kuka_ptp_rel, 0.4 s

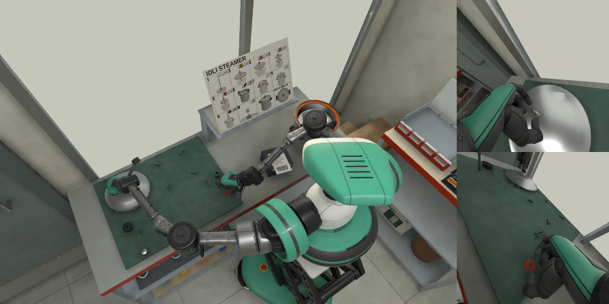R joints 94 0 -107 100 45 -61 89, 376 207 14, -6 10 -99, 86 51 0, 23, tips 16 20 106, 16 73 107, 6 43 74, -10 40 66, -21 39 60. L joints 81 66 -79 56 69 -48 45, 616 605 61, 13 -12 -98, -71 -70 -1, 19, tips 17 -23 107, 17 -71 108, 6 -43 75, -10 -40 66, -21 -39 60. Torso joints 231. Base. Camera -118 493 1252, 46 -27 -84, -51 -86 0

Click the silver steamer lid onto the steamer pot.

R: PTP_REL {A1 -1.35, A2 -0.21, A3 -0.90, A4 -0.82, A5 -1.51, A6 0.61, A7 0.38}
R: GRIP(23.8)
L: PTP_REL {A1 -1.19, A2 -0.79, A3 -0.02, A4 -1.19, A5 0.16, A6 1.35, A7 -0.05}
L: GRIP(18.3)
